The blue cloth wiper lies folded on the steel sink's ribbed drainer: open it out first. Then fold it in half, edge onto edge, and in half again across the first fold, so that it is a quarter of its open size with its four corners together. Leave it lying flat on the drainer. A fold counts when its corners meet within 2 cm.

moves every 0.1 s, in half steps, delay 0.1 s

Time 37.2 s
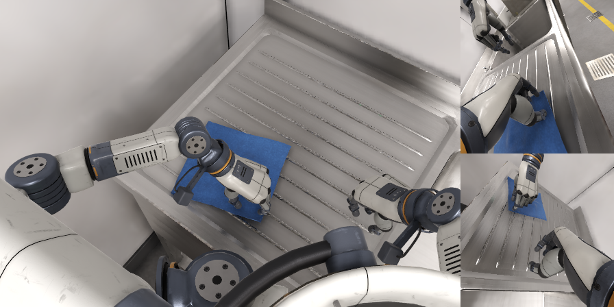C559 R550687323500600500440500580014t515526624i515567626m506543574r490540566l479539559e550620245 L499703338502600499405502532017t515476624i515430625m506456574r490460566l479461560e414649325

L500500500500500500500t500496500i500504500
Lt500496500i500504500
Li500504500
Lt500496500i500505500
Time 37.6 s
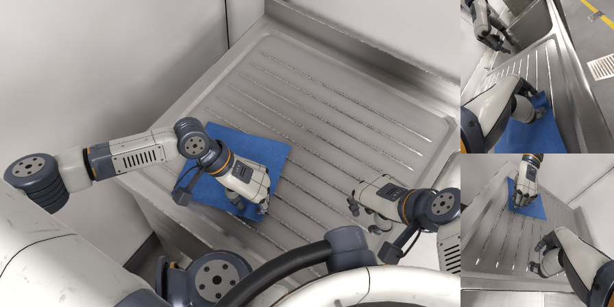C559 R550687323500600500440500580014t515526624i515567626m506543574r490540566l479539559e550620245 L499703338502600499405502531010t515471624i515435625m506456574r490460566l479461560e414649325

Lt500496500i500505500
Li500505500
Lt500496500i501505500
Lt500496500i501505500
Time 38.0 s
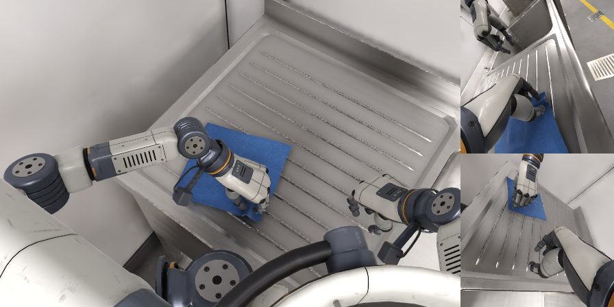C559 R550687323500600500440500580014t515526624i515567626m506543574r490540566l479539559e550620245 L499703338502600499405502531003t515467624i516440626m506456574r490460566l479461560e414649325

Lt500496500i501505500
Lt499496500i500505500
Lt499495500i500505500
Li501506499
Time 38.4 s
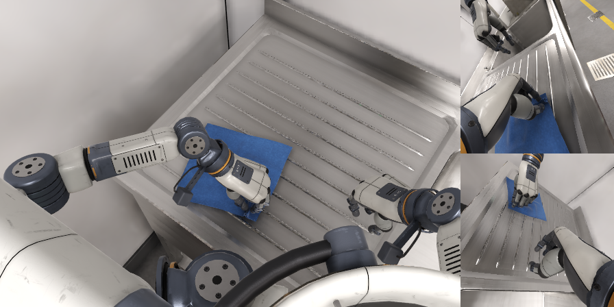C559 R550687323500600500440500580014t515526624i515567626m506543574r490540566l479539559e550620245 L499703338502600499405502531000t515463624i516445626m506456574r490460566l479461560e414649325

L500500500t500495500i501506499
Lt500493499i501507498
Lt501492499
Lt501494498i501505498
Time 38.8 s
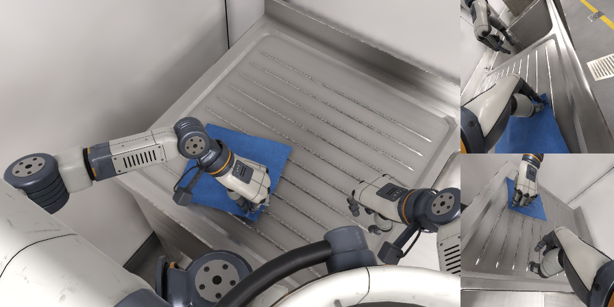C559 R550687323500600500440500580014t515526624i515567626m506543574r490540566l479539559e550620245 L499703338502600499405502531000t515462626i517447626m506456574r490460566l479461560e414649325

L500498500t501490497i502510497m500500498r500500498l500500498
L497486502t501486495i502514495m500500497r500500497l501500497
L492470503t501485495
L491460504m500500497r500500497l501499497
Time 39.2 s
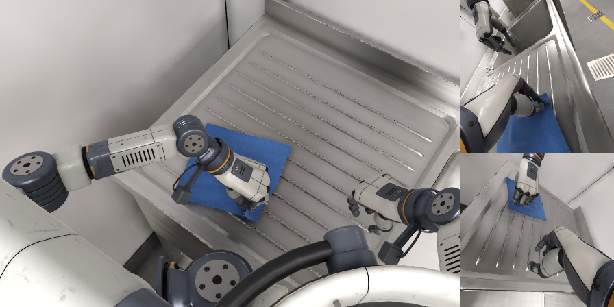C559 R550687323500600500440500580014t515526624i515567626m506543574r490540566l479539559e550620245 L498701339502600500405502532000t515462626i516448626m506456572r490460564l479461558e414648326

L492462503501502502500m500500497r500500497
L495476503m500500497l501500498
L498492501m500500497r500500497l500500498
Lm500500497l500500498
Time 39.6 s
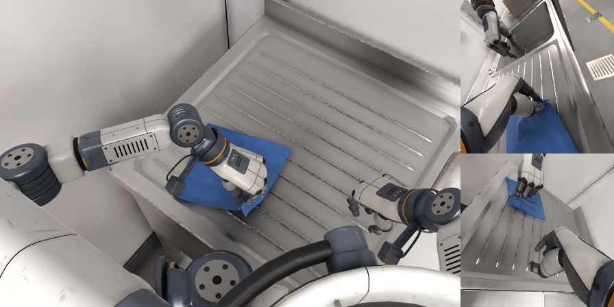C559 R550687323500600500440500580014t515526624i515567626m506543574r490540566l479539559e550620245 L497695339502600500405502532000t515462625i516448626m506456569r490460561l479460555e412645327

Lm500500497r500499497l500500498
L502502499m500500497r500499497l500499498
L504512495m500500497l500499498
L505526494497500499500r500499498
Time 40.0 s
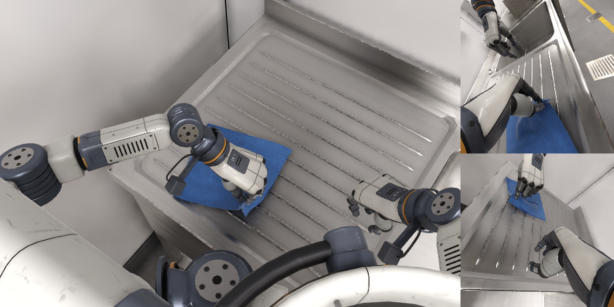C559 R550687323500600500440500580014t515526624i515567626m506543574r490540566l479539559e550620245 L497695339502600500405502532000t515462625i516448626m506456565r490459558l479460552e412645327

L507532493m500499498r500499499l500499499
L506532491
L503524493r499498499
L502514496
